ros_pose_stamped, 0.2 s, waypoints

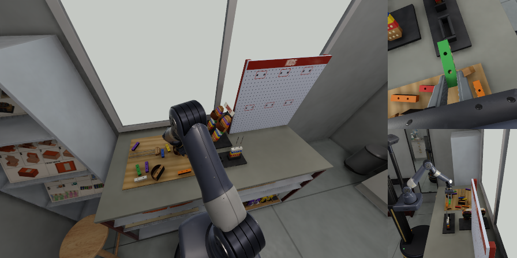R 530 47 147, 0 -52 -85, -100 1 0, 19. Base. Head -12 43. Camera 23 137 843, 72 -15 -68, -20 -98 0
pose: {position: {x: 0.5303, y: 0.0473, z: 0.1475}, orientation: {x: 0.678, y: -0.684, z: 0.190, w: 0.191}}
gripper: {position: 0.0192}
base: {forward: 0.0000, left: 0.0000, turn_left: 0.000}
head: {pan: -0.205, tilt: 0.749}

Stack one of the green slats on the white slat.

pose: {position: {x: 0.5290, y: 0.0009, z: 0.1760}, orientation: {x: 0.673, y: -0.686, z: 0.194, w: 0.197}}
gripper: {position: 0.0087}
